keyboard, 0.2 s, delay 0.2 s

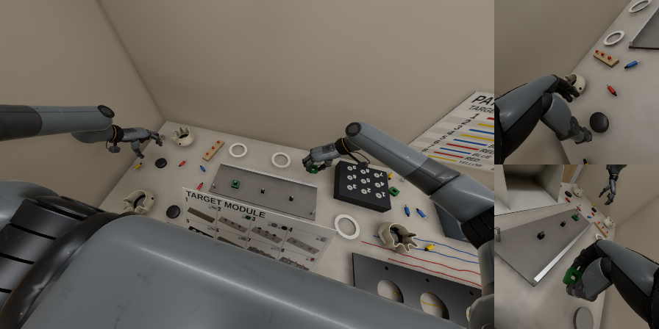R 288 608 372, 0 100 0, -99 0 12, 29, tips 16 23 123, 25 68 125, 6 68 124, -14 42 56. L -428 577 452, 0 100 -1, -58 -1 -81, 73, tips 17 -2 124, 28 -91 125, 6 -91 125, -13 -40 66. Base. Head 17 57. Camera 693, 0 84 54, 100 0 0

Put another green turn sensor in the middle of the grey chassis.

R> a33 r1 s12 e1 x15 L> x1
